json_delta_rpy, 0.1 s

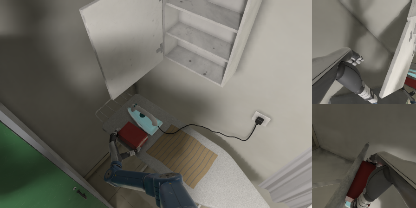R 723 -49 914, 68 -67 -30, 70 71 -1, 136, tips 22 -21 171, 30 155 173, 6 153 175, -17 153 171, -40 148 145. L 821 -40 1882, -14 21 -97, -97 -20 10, 136, tips 21 15 175, 30 -148 177, 6 -149 178, -18 -150 173, -40 -147 146. Camera 112 -215 2165, 57 -2 -82, -10 -99 -4

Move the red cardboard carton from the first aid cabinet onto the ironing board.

{"right": {"thumb": {"thumb_x": 2.0, "thumb_y": -5.2, "thumb_z": -1.1}, "index": {"index_x": -0.3, "index_y": 5.0, "index_z": -1.5}, "middle": {"middle_x": 0.0, "middle_y": 5.1, "middle_z": -1.0}, "ring": {"ring_x": 0.0, "ring_y": 3.7, "ring_z": -2.4}}}
